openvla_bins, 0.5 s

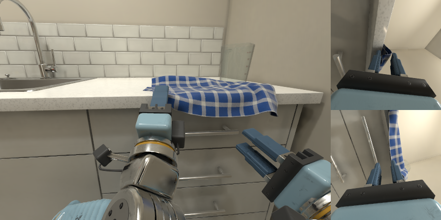R 173 66 296, -33 -50 80, 8 -86 -50, 30. L -7 -26 310, 7 -68 73, -4 -73 -68, 30. Camera 976, 0 -96 -29

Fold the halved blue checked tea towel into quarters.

128 128 128 128 128 128 80 128 118 127 90 127 132 81
